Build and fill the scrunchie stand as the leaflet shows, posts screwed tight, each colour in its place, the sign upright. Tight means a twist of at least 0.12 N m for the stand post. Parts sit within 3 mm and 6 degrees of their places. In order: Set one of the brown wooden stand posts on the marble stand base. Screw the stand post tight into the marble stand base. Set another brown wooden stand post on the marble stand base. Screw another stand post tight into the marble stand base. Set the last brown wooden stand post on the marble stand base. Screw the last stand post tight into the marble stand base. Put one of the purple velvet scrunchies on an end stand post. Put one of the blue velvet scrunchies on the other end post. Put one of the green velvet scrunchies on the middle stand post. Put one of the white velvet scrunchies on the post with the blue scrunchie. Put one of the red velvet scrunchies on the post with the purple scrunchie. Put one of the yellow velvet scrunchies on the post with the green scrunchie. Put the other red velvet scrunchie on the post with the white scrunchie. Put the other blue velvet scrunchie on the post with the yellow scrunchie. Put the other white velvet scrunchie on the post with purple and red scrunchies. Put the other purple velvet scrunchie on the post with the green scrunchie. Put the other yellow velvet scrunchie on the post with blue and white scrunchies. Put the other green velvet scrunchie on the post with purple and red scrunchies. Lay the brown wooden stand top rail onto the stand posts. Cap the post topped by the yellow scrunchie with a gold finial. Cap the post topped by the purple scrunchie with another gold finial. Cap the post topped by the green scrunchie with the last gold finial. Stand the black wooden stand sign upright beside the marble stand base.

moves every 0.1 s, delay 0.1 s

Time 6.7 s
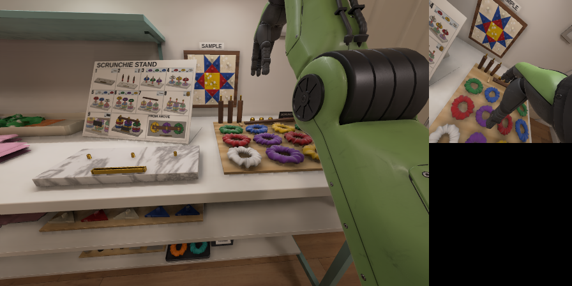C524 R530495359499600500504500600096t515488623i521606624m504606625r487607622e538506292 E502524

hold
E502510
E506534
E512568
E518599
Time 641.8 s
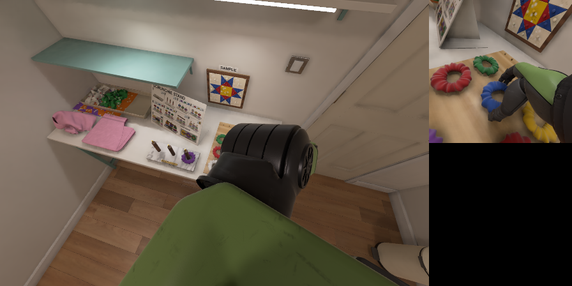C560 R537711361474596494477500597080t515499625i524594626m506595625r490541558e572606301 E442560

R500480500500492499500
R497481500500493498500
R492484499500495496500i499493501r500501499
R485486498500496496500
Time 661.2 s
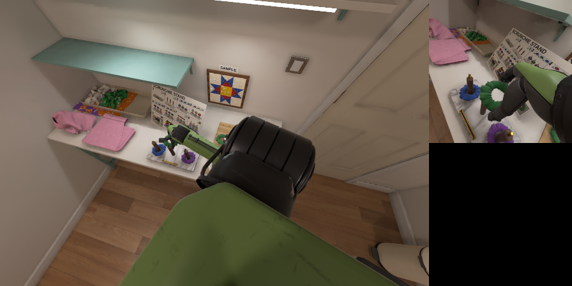C560 R437671351470595492471499596080t516499625i523594626m506595625r490543556e522630294 E442560

R489505497499497499500
R495503498
hold
hold
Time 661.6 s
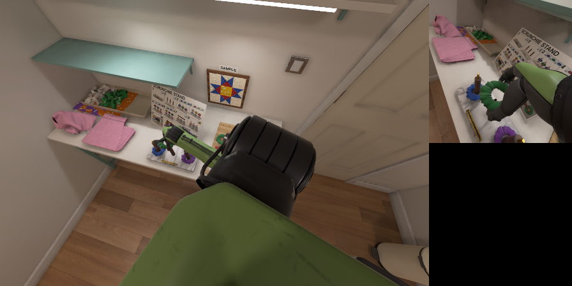C560 R432673350472595490467500595080t516499625i523594626m506595625r490543556e519631294 E442560

hold
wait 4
R501504501
R501509501500499500500
R500514501
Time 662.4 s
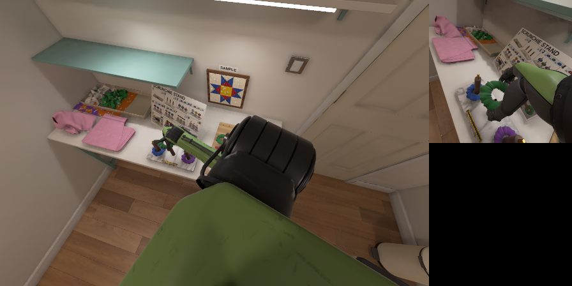C560 R433674350471595491467500595080t516499625i523594626m506595625r490543556e519631294 E442560

R500518500500499500500
R500521500500499500500
R500522500500498500500
R500522500
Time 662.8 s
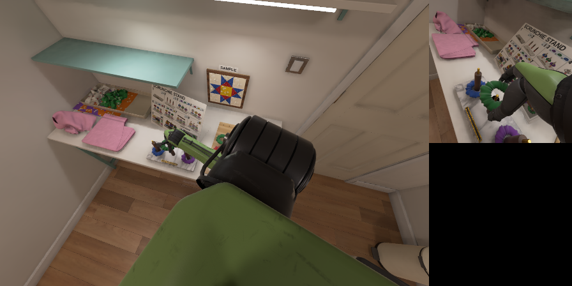C560 R433682350472595490466500594080t516499625i523594626m506595625r490543556e518631293 E442560

R500522499500499500500
R500522499500499500500
R500522500500499500500
R500522500500499500500
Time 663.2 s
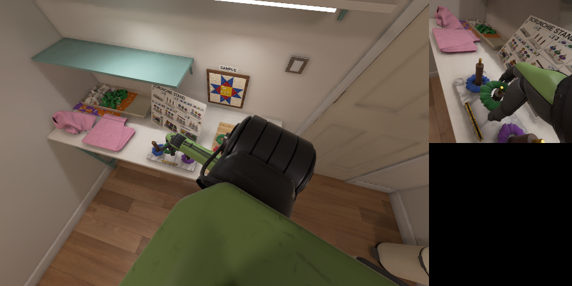C560 R432692350472595489464500593080t516499625i523594626m506595625r490543556e515631292 E442560

R500521500500499500500
R500516501
R500511501
R500505500t499511500m501494500
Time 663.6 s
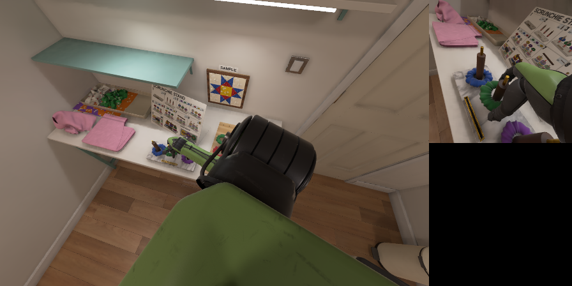C560 R432699350472595489463500593080t516499625i523594626m506595625r490543556e513631293 E442560

hold
hold
R500500500t500506501i500497500m500497500
Rt501500501i500501500m499500500
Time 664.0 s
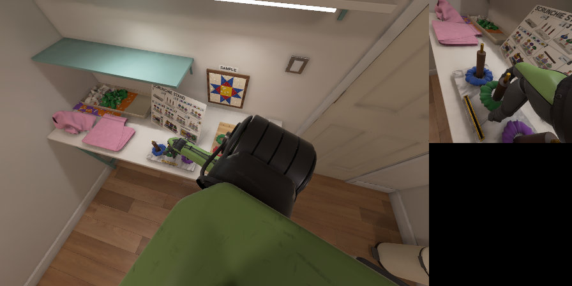C560 R432700350472595489463500593080t515499624i524594626m507595625r490543556e512631293 E442560

Rt501499501i500502500m500502500
Rt501498500i500503500m500503500
Rt500497500i500504500m500504500
Rt500493499i500508499m500508500r500499502
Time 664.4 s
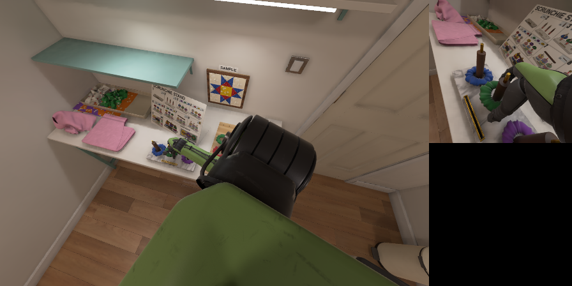C560 R432700350472595489463500593085t516497625i524597626m506597625r490543556e512631293 E442560

Rt500492499i500507499m500509500r500498506
Ri500505499r500497507
Rt500497499r500498506
Rr500499504
